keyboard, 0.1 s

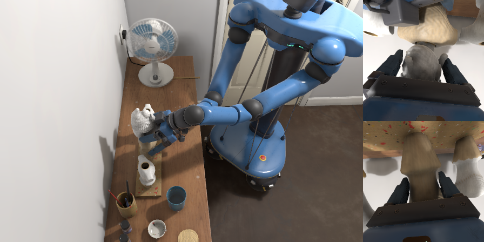R -145 1030 682, -81 43 -40, 44 0 -90, 69. L -143 904 679, -84 53 11, -13 0 -99, 94. Camera 1141, 0 78 62, 100 0 0

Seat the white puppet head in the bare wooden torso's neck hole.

R> x5 L> d3 r1 s1
